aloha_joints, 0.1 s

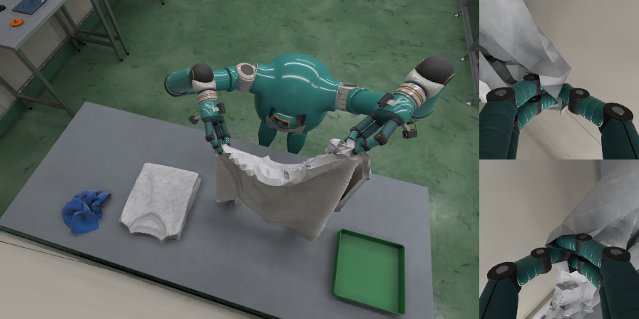R joints 116 76 -35 98 -93 73 58, 587 -167 522, 77 49 -42, -59 28 -75, 0, tips 0 -4 142, 12 5 144, -12 8 144. L joints 151 61 -53 54 -86 82 40, 595 165 702, 78 -50 -38, 57 31 76, 0, tips 0 6 142, 12 -9 146, -12 -8 145. Torso joints 406. Base. Camera 961 -3 1218, -45 -13 -88, -28 96 1
[2.635, 1.064, -0.933, 0.936, -1.506, 1.428, 0.692, 0.00, 0.000, 0.006, 0.142, 0.012, -0.009, 0.146, -0.012, -0.008, 0.145, 2.018, 1.323, -0.614, 1.706, -1.621, 1.280, 1.005, 0.00, 0.000, -0.004, 0.142, 0.012, 0.005, 0.144, -0.012, 0.008, 0.144, 0.406, 0.000, 0.000, 0.000]

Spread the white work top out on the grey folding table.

[2.597, 1.120, -0.944, 1.047, -1.551, 1.384, 0.617, 0.00, 0.000, -0.012, 0.132, 0.012, 0.009, 0.137, -0.012, 0.008, 0.137, 2.123, 1.292, -0.662, 1.637, -1.684, 1.314, 0.889, 0.00, 0.000, 0.012, 0.132, 0.012, -0.007, 0.137, -0.012, -0.009, 0.136, 0.406, 0.000, 0.000, 0.000]
